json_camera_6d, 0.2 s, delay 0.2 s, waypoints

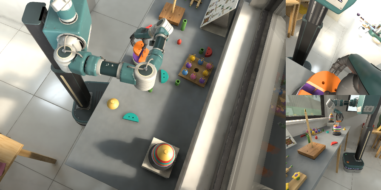R -26 -286 1261, -17 42 89, -91 -42 3, 43, tips 15 17 124, 24 75 126, 6 75 125, -10 43 56, -22 42 51. Base. Camera 2061, 4 -38 -93
{"arm": {"position": [-0.026, -0.286, 1.261], "rotation": [-0.390, 0.801, -0.454, -0.906, -0.423, 0.033], "gripper": 0.043, "thumb": [0.015, 0.017, 0.124], "index": [0.024, 0.075, 0.126], "middle": [0.006, 0.075, 0.125], "ring": [-0.010, 0.043, 0.056], "little": [-0.022, 0.042, 0.051]}, "base": [0.000, 0.000, 0.000]}

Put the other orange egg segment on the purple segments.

{"arm": {"position": [-0.027, -0.285, 1.263], "rotation": [-0.395, 0.799, -0.453, -0.904, -0.425, 0.039], "gripper": 0.029, "thumb": [0.016, 0.035, 0.121], "index": [0.023, 0.066, 0.124], "middle": [0.006, 0.066, 0.123], "ring": [-0.010, 0.044, 0.056], "little": [-0.022, 0.042, 0.051]}, "base": [0.000, 0.000, 0.001]}
